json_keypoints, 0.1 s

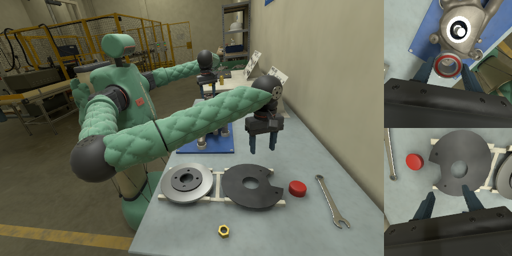R 820 -431 164, 1 -1 -100, -94 -34 0, 60. L 574 28 224, 0 0 -100, -89 -45 -1, 59. Base. Camera 729 -973 535, -24 86 -45, 97 21 -12
{"right": {"points": [819.3, -430.4, 284.4, 857.8, -417.9, 164.6, 782.8, -445.0, 164.2]}, "left": {"points": [573.0, 28.1, 343.7, 538.2, 10.8, 223.5, 608.9, 46.1, 224.0]}, "base": [0.0, 0.0, 0.000]}

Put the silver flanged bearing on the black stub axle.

{"right": {"points": [819.3, -430.1, 284.5, 857.8, -417.7, 164.7, 782.8, -444.9, 164.4]}, "left": {"points": [579.5, -5.1, 344.1, 549.3, -20.5, 223.9, 611.1, 10.3, 224.3]}, "base": [0.1, 0.0, 0.000]}
